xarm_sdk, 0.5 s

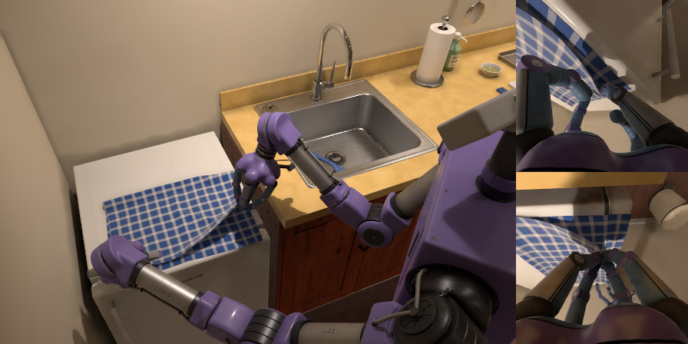R 586 -128 956, 20 33 -92, -9 94 32, 0, tips 0 -9 180, 14 1 181, 2 10 181, -12 -3 182. L 812 177 870, 38 -35 -86, -63 58 -52, 32, tips 0 0 179, 34 0 132, 0 -51 186, -34 0 132. Camera 152 626 1935, 33 -64 -70, -89 -46 0
right.set_servo_cartesian([585.6, -127.7, 955.8, 160.6, 12.8, -179.1])
right.set_gripper_position(0)
right.move_thumb(0.0, -9.1, 179.7)
right.move_index(13.7, 1.2, 181.2)
right.move_middle(1.9, 10.5, 180.7)
right.move_ring(-12.0, -2.7, 181.6)
left.set_servo_cartesian([812.1, 177.0, 869.7, -149.0, 0.0, -132.9])
left.set_gripper_position(139)
left.move_thumb(0.0, 0.3, 178.7)
left.move_index(33.8, 0.2, 132.1)
left.move_middle(0.1, -51.3, 186.5)
left.move_ring(-33.8, -0.1, 131.7)

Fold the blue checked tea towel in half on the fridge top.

right.set_servo_cartesian([585.5, -127.7, 955.8, 160.6, 12.8, -179.1])
right.move_thumb(0.0, 13.2, 164.2)
right.move_index(-22.3, 0.4, 156.4)
right.move_middle(0.2, -23.6, 156.3)
right.move_ring(24.2, 0.0, 156.5)
left.set_servo_cartesian([812.1, 177.0, 869.7, -149.0, 0.1, -132.9])
left.set_gripper_position(91)
left.move_thumb(0.0, 0.8, 178.8)
left.move_index(33.9, 0.1, 132.0)
left.move_middle(0.1, -39.2, 187.0)
left.move_ring(-33.9, -0.1, 131.6)
